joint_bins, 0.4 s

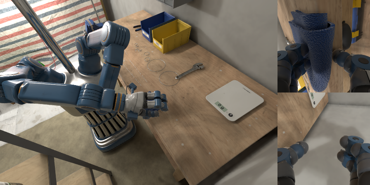R joints -12 66 42 62 141 -17 164, 630 281 240, 45 79 -41, 21 35 91, 50, tips 0 -37 116, 15 35 117, -15 36 117. L joints 14 53 24 114 85 -91 -19, 447 273 4, 10 79 -61, -7 -60 -80, 35, tips 0 25 115, 15 -33 117, -15 -34 117. Torso joints 161. Camera 825 170 642, -58 18 -80, 47 87 -14

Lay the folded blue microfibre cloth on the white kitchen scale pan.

128 128 128 128 128 128 128 112 128 128 128 128 128 128 128 128 128 122 132 125 126 128 120 131 41 128 124 129 128 138 129 128 137 129 128
